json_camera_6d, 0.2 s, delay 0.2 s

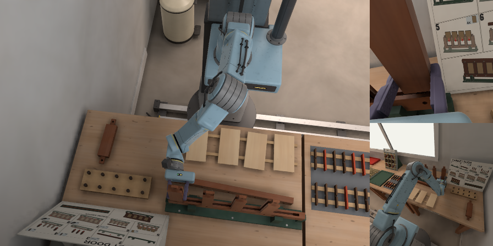R -51 250 1151, -12 90 -42, -99 -10 7, 45. Base. Camera 1287, -2 -41 -91
{"arm": {"position": [-0.051, 0.250, 1.151], "rotation": [-0.022, -0.422, -0.906, -0.992, -0.100, 0.071], "gripper": 0.045}, "base": [0.000, 0.000, 0.000]}

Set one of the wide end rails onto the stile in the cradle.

{"arm": {"position": [-0.049, 0.257, 1.164], "rotation": [-0.023, -0.422, -0.906, -0.992, -0.100, 0.072], "gripper": 0.036}, "base": [0.000, 0.000, 0.000]}
